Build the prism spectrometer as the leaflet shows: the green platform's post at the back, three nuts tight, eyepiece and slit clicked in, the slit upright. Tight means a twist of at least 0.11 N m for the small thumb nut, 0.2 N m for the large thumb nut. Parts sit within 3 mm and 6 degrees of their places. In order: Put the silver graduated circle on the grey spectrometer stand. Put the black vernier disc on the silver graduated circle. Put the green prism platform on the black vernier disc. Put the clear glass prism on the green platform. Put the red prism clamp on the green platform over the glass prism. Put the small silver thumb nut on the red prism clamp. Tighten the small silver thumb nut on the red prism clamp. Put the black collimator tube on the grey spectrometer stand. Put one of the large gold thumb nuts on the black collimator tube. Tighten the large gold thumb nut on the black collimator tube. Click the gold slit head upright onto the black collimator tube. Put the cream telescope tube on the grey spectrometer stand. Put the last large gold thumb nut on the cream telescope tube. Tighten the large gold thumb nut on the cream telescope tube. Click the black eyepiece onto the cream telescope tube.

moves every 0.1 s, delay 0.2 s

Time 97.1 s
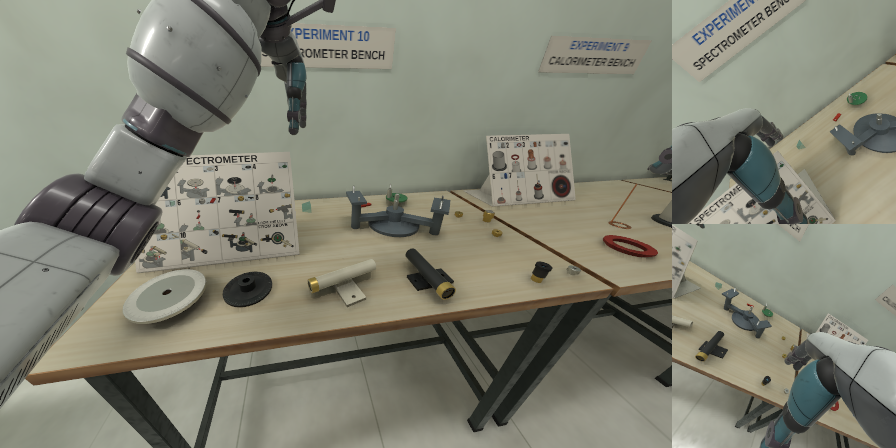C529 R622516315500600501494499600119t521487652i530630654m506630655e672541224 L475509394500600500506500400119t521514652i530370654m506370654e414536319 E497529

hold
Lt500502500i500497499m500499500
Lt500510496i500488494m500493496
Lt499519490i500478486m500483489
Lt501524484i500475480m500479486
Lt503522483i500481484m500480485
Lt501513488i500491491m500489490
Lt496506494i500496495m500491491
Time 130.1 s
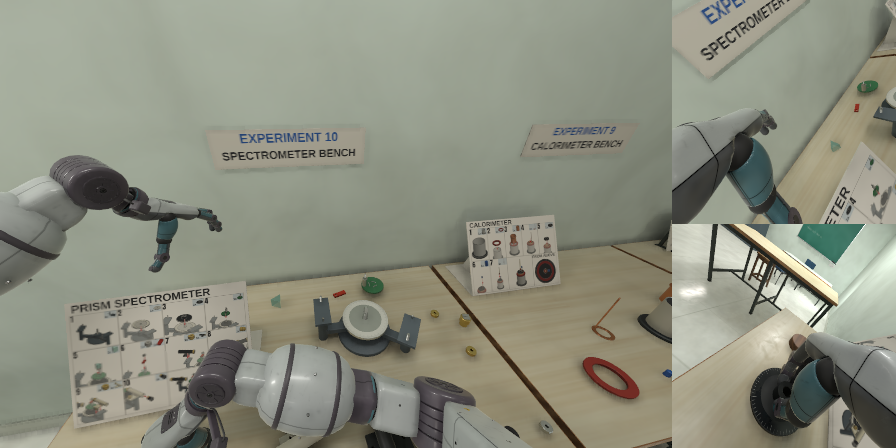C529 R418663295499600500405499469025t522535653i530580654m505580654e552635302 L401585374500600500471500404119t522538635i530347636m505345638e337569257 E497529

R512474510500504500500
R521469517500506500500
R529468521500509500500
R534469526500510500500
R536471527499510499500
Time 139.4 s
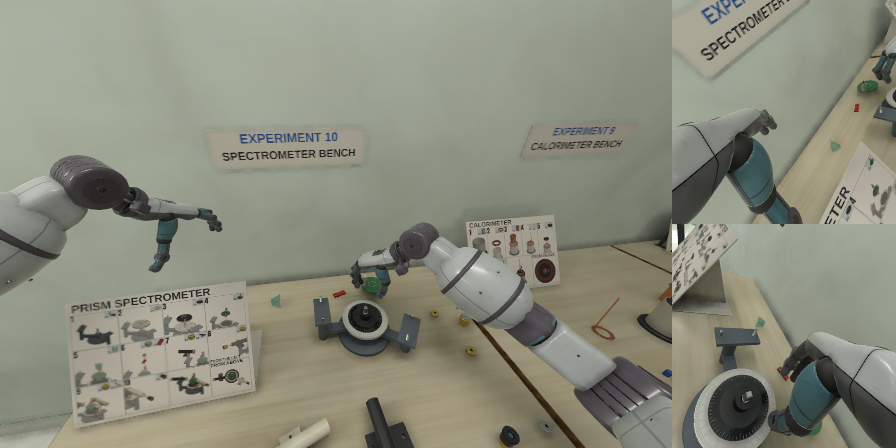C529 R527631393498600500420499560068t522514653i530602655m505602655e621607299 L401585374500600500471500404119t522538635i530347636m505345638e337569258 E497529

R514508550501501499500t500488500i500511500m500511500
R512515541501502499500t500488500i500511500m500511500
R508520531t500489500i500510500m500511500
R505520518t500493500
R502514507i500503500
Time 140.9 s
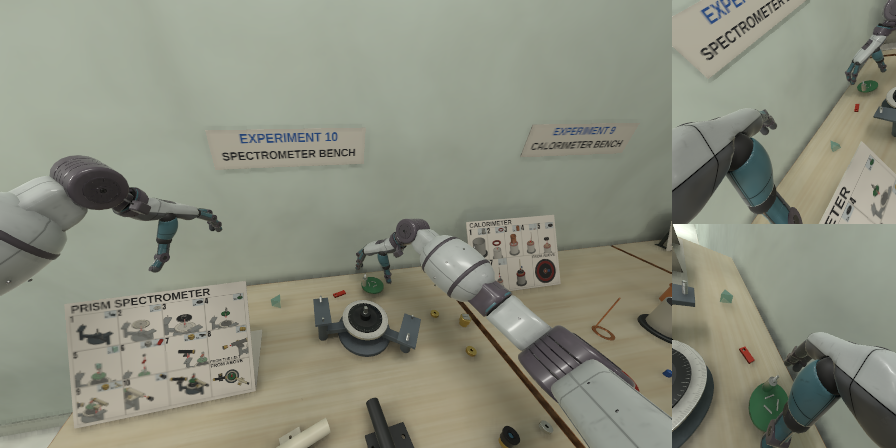C529 R535647423500600500421500562114t521491653i530625655m506625655e607607309 L400585374500600500471500404119t522538635i530347636m505345638e337569258 E497529

R500524500
R500522500
R500516499
R500509500
R500504500
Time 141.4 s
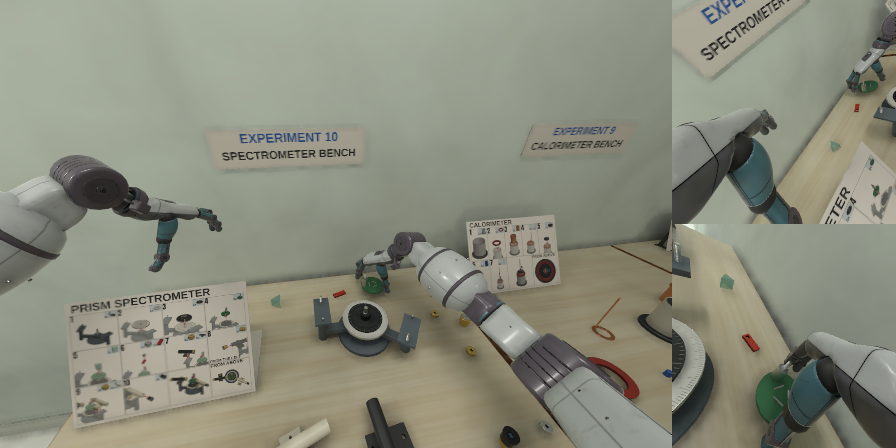C529 R535660423500600500422500562114t521491653i530625655m506625655e604612307 L401585374500600500471500404119t522538635i530347636m505345638e337569258 E497529

R500502500
hold
Rt500502500i500499500m500499500
Rt500505500i500496500m500495500
Rt500508500i500492500m500492500
Rt500510500i500491500m500490500
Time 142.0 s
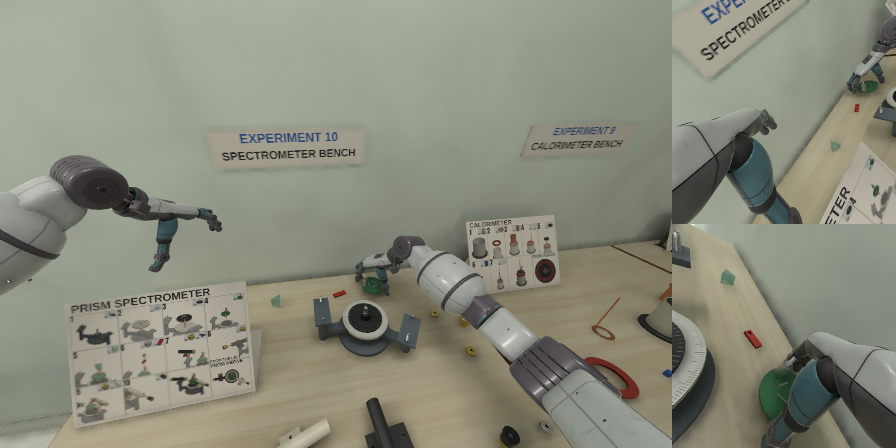C529 R535661424500600500422500562112t522492653i530624655m506625655e604612307 L400585374500600500471500404119t522538635i530347636m505345638e337569258 E497529

Rt500511500i500490500m500489500
Rt500511500i500490500m500489500
Rt499500500i500502500m500501500
Rt500504501i500500501m500501500
Rt500514501i500494501m500498500
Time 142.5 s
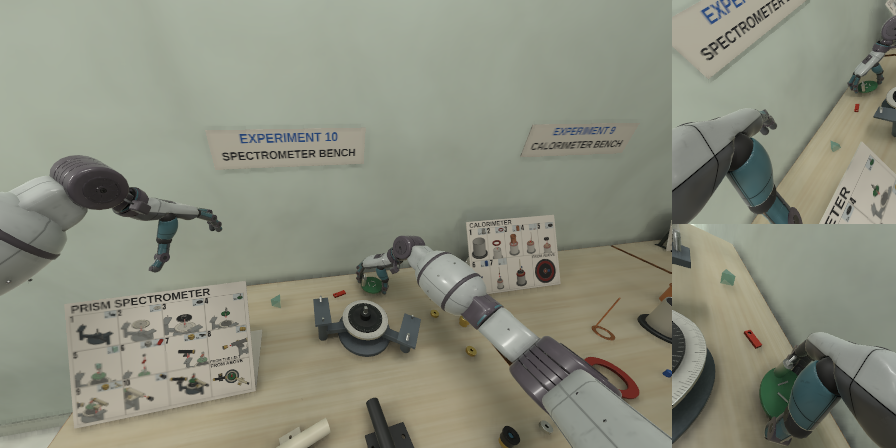C529 R535661424500600500422500562086t522505653i530611655m506611655e604612307 L400585374500600500471500404119t522538635i530347636m505345638e337569257 E497529

Rt501523500i500487501m500494500
Ri500488500m500493499
Rt501520499i500487500m500492499
hold
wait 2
R500496500e503496501
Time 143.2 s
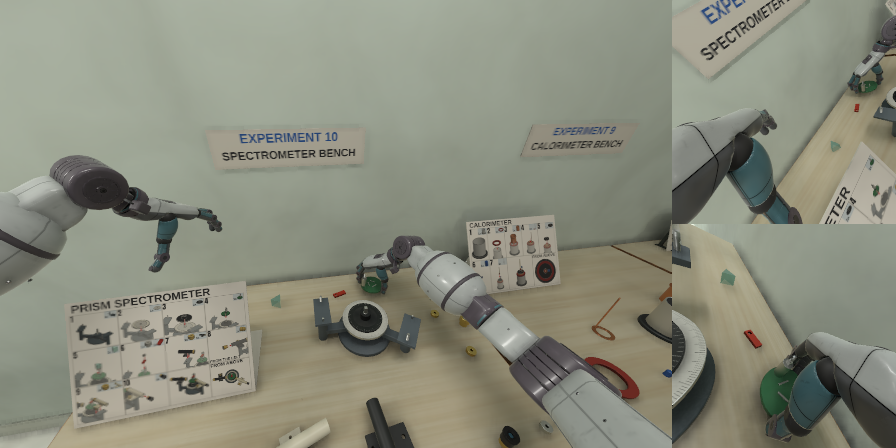C529 R536661423500600500422500562084t522507654i530611655m506612654e604612307 L401585374500600500471500404119t522538635i530347636m505345638e337569257 E497529

R500491499500501500500
R499479497500505500500
R498468494500510500500
R497455489500518500500
R495448484500524500500
R494446481500527500500
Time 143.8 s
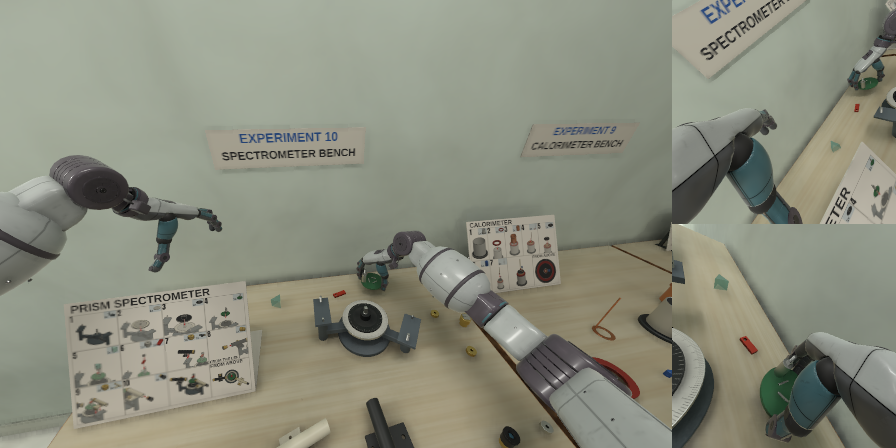C529 R535651422501600500429500571084t522507654i530611655m506612654e609609306 L400585374500600500471500404119t522538635i530347636m505345638e337569257 E497529

R493447479499528500500
R493448477499528500500
R491450474499528499500
R490454468499529499500
R488461463499529499500
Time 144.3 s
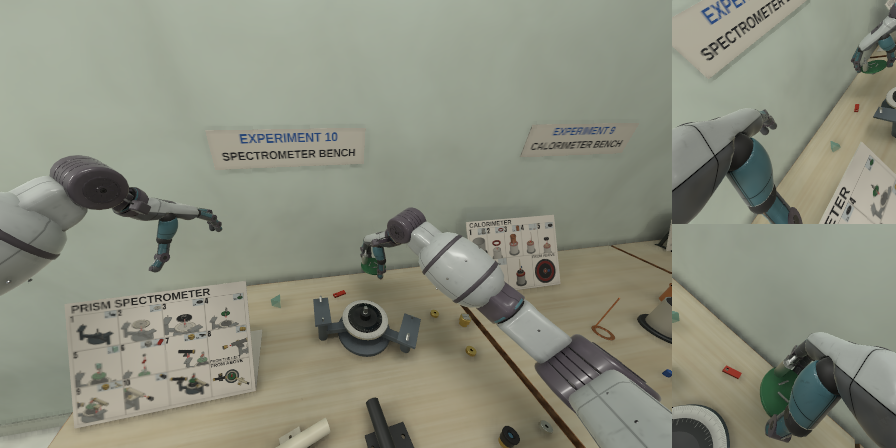C529 R532623410499600500474500596084t522507654i530611655m506612654e613606305 L400585374500600500471500404119t522538635i530347636m505345638e337569257 E497529

R487477457499528499500
R486493454499528498500
R487513457498527498500e480516501
R488526462498526499500e490507502
R489536469498523499500e507483508
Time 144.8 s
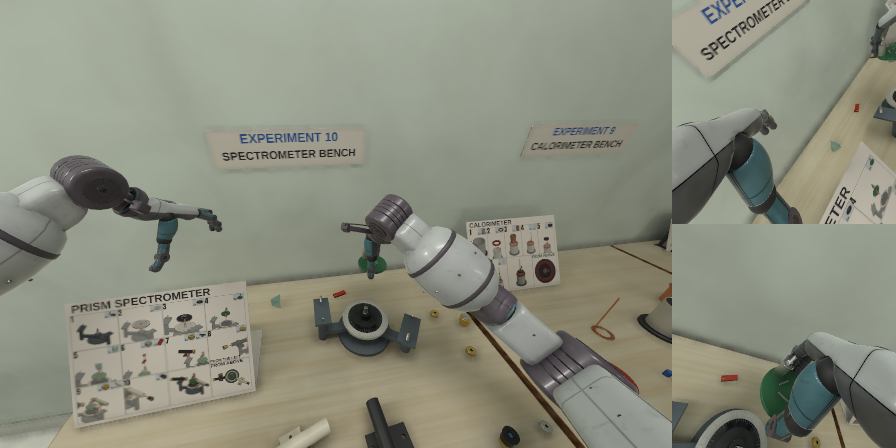C529 R526610389498600501527500596084t522507654i530611655m506612654e605611307 L401585374500600500471500404119t522538635i530347636m505345638e337569258 E497529

R493539477498520498500e517464515
R498532486498514499500e511471511
R500523492498508499500e503492503
R500511497
hold
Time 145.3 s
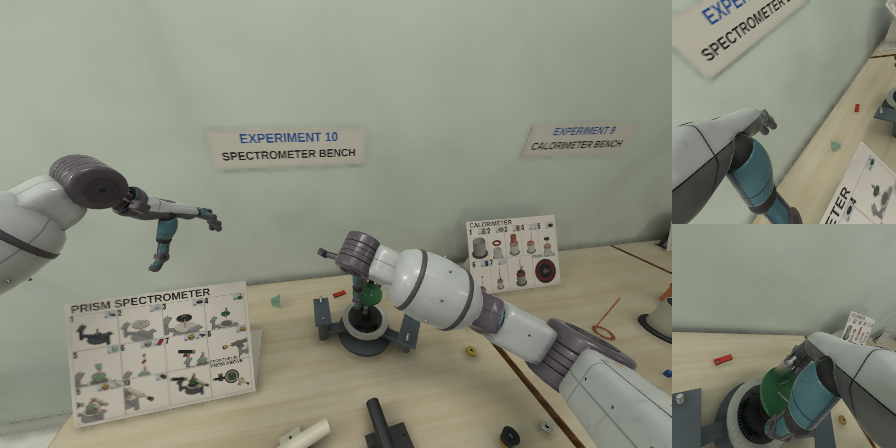C529 R522628376499600500559501581084t522507654i530611655m506612654e610602310 L401585374500600500471500404119t522538635i530347636m505345638e337569258 E497529

hold
hold
R500500500
R500501500
R500503500500499500500
R500504499
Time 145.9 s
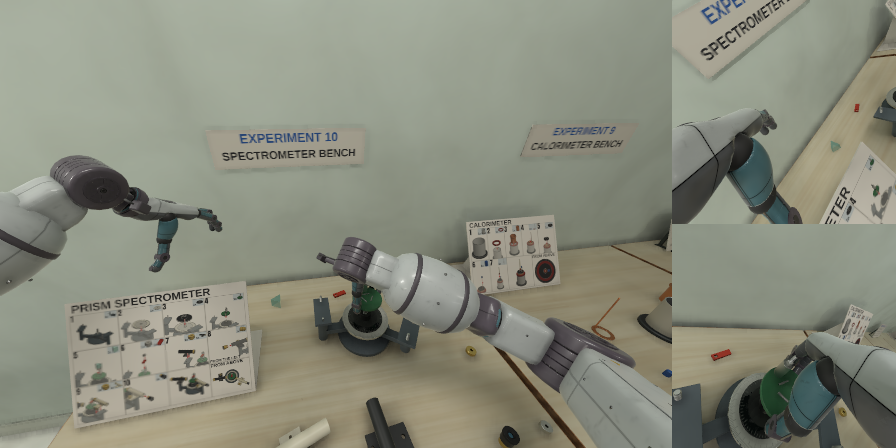C529 R522629376499600499560501580084t522507654i530611655m506612654e609602311 L400585374500600500471500404119t522538635i530347636m505345638e337569258 E497529

R501505499
R500505500
R500505500
R500505500
R500505500
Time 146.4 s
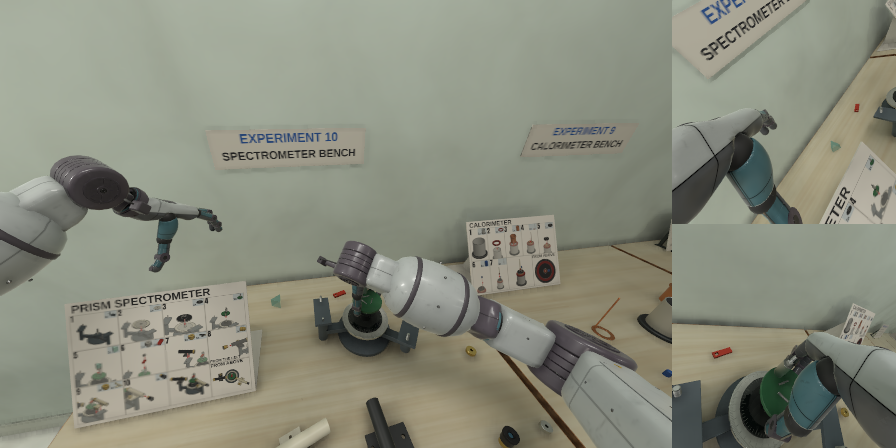C529 R522632375499600499559501581084t522507654i530611655m506612654e610604310 L400585374500600500471500404119t522538635i530347636m505345638e337569258 E497529

R500499500
hold
hold
hold
Rt500521499i498489500m501493500
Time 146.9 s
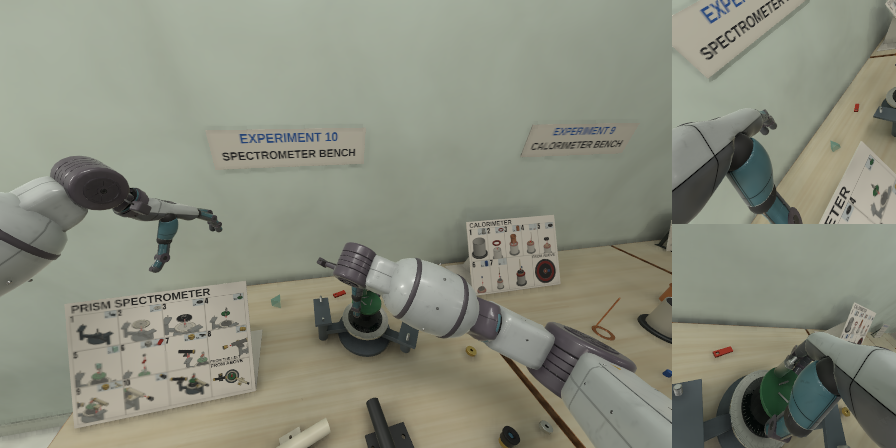C529 R522633375499600499559501581084t522507654i530611655m506611654e610604309 L401585374500600500471500404119t522538635i530347636m505345638e337569257 E497529

hold
hold
R501499500
R501498500500500499500
R501499501499499498500
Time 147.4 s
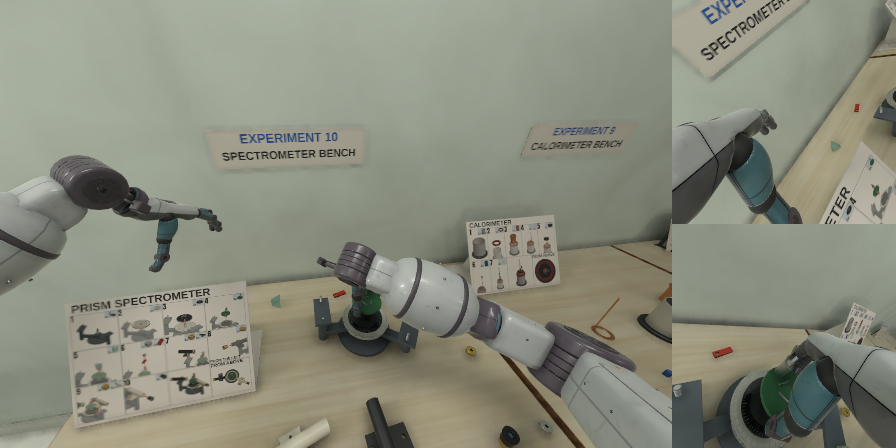C529 R522632375499600499559501581084t522507654i529611655m506611654e610604309 L400585374500600500471500404119t522538635i530347636m505345638e337569258 E497529

R500502501
R500504500
R501506500
R501507500
R501498501
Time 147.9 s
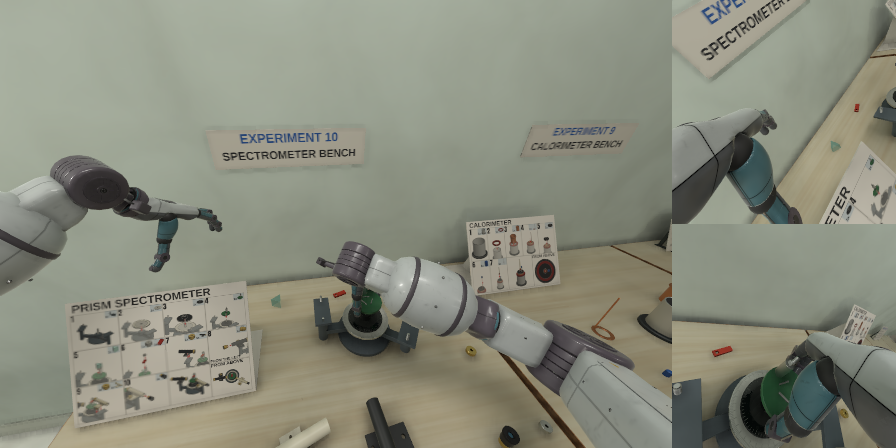C529 R522633376501600498559501581084t522507654i529611655m506611655e609604310 L401585374500600500471500404119t522538635i530347636m505345638e337569258 E497529

Rt499521499m501499500
Rt500524497i500487499m500495499
Ri500484499m500494499
R500499499t502522498i500483500
Rt503522498i500484500m500496500
